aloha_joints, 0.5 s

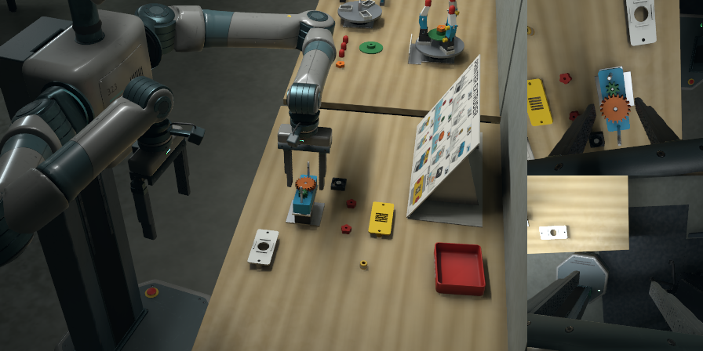R joints 114 63 -83 131 -62 103 -108, 396 -301 363, 0 0 -100, 0 -100 0, 128. L joints 78 39 -85 119 80 -92 0, 508 166 103, 0 0 -100, -98 -19 0, 71. Torso joints 764. Base. Camera 1051 -1222 1333, -34 70 -63, 92 40 -5
[1.353, 0.678, -1.490, 2.070, 1.394, -1.613, 0.005, 0.56, 1.990, 1.102, -1.449, 2.285, -1.091, 1.805, -1.887, 1.00, 0.764, 0.000, 0.000, 0.000]

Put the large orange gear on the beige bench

[1.359, 0.678, -1.485, 2.074, 1.402, -1.618, 0.009, 0.32, 1.990, 1.103, -1.449, 2.285, -1.091, 1.805, -1.887, 1.00, 0.764, 0.000, 0.000, 0.000]
